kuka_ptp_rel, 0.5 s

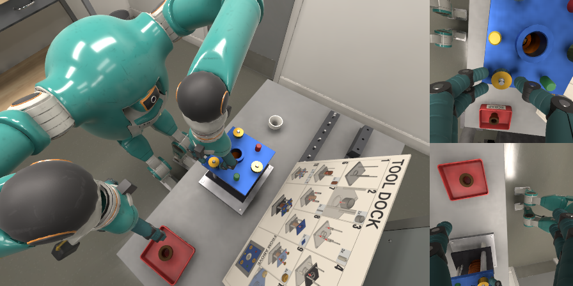R joints 140 82 -84 102 125 -107 -125, 437 -249 227, -17 1 -99, -99 1 17, 126, tips 0 -76 145, 12 74 146, -12 74 147. L joints 147 35 -92 79 -59 88 79, 488 -52 183, 0 0 -100, 99 12 0, 33, tips 0 26 146, 12 -25 147, -12 -25 147. Torso joints 364. Base. Camera 626 -185 634, -32 34 -88, 79 61 -6

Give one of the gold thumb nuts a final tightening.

R: PTP_REL {A1 0.02, A2 -0.02, A3 0.00, A4 -0.06, A5 0.00, A6 -0.03, A7 -0.02}
L: PTP_REL {A1 -0.28, A2 -0.28, A3 -0.28, A4 0.13, A5 -0.30, A6 -0.26, A7 0.44}
L: GRIP(24.2)
L: SET_thumb({thumb_x 0.0, thumb_y -5.3, thumb_z -0.1})
L: SET_index({index_x 0.0, index_y 5.4, index_z -0.4})
L: SET_middle({middle_x 0.0, middle_y 6.3, middle_z -0.2})
